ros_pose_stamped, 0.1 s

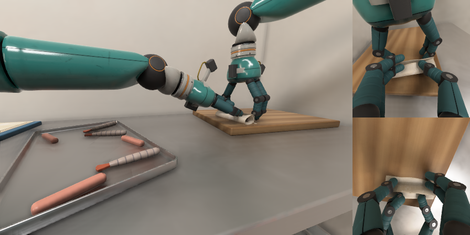R 498 -327 888, 1 -10 -100, -98 -18 1, 58, tips 0 -38 146, 12 36 146, -12 37 147. L 494 -291 901, 2 -92 -38, -98 6 -19, 28, tips 0 23 145, 12 -22 147, -12 -22 147. Base. Head -18 12. Camera 183 -29 958, 93 -30 -21, -31 -95 0
right_pose: {position: {x: 0.4980, y: -0.3272, z: 0.8879}, orientation: {x: 0.768, y: -0.638, z: 0.033, w: 0.035}}
right_gripper: {position: 0.0577}
right_thumb: {thumb_x: 0.0000, thumb_y: -0.0379, thumb_z: 0.1457}
right_index: {index_x: 0.0115, index_y: 0.0364, index_z: 0.1464}
right_middle: {middle_x: -0.0115, middle_y: 0.0374, middle_z: 0.1467}
left_pose: {position: {x: 0.4945, y: -0.2910, z: 0.9009}, orientation: {x: 0.531, y: -0.639, z: 0.435, w: 0.347}}
left_gripper: {position: 0.0283}
left_thumb: {thumb_x: 0.0000, thumb_y: 0.0234, thumb_z: 0.1454}
left_index: {index_x: 0.0115, index_y: -0.0217, index_z: 0.1468}
left_middle: {middle_x: -0.0115, middle_y: -0.0224, middle_z: 0.1465}
base: {forward: 0.0000, left: 0.0000, turn_left: 0.000}
head: {pan: -0.313, tilt: 0.209}

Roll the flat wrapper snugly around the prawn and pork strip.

right_pose: {position: {x: 0.4980, y: -0.3273, z: 0.8860}, orientation: {x: 0.768, y: -0.639, z: 0.034, w: 0.034}}
right_gripper: {position: 0.0579}
right_thumb: {thumb_x: 0.0000, thumb_y: -0.0382, thumb_z: 0.1458}
right_index: {index_x: 0.0115, index_y: 0.0368, index_z: 0.1464}
right_middle: {middle_x: -0.0115, middle_y: 0.0359, middle_z: 0.1470}
left_pose: {position: {x: 0.4943, y: -0.2923, z: 0.8983}, orientation: {x: 0.535, y: -0.638, z: 0.434, w: 0.345}}
left_gripper: {position: 0.0286}
left_thumb: {thumb_x: 0.0000, thumb_y: 0.0236, thumb_z: 0.1455}
left_index: {index_x: 0.0115, index_y: -0.0218, index_z: 0.1469}
left_middle: {middle_x: -0.0115, middle_y: -0.0220, middle_z: 0.1470}
base: {forward: 0.0001, left: -0.0001, turn_left: 0.000}
